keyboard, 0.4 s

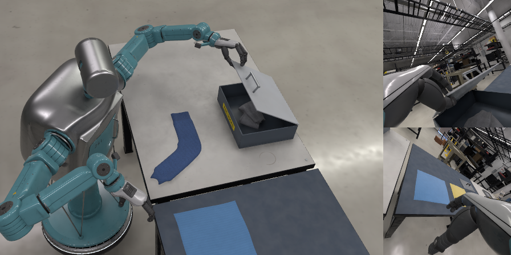R -103 1225 720, 0 100 0, 92 0 -39, 93, tips 15 -7 124, 22 101 125, 4 101 125. L 274 1161 1401, 46 67 -58, -78 62 10, 15, tips 15 -32 124, 21 -62 125, 4 -62 125. Base. Camera 1379, 5 75 66, 100 -6 0

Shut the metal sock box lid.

L> a15 f27 s3 i5 e2 l3 x1
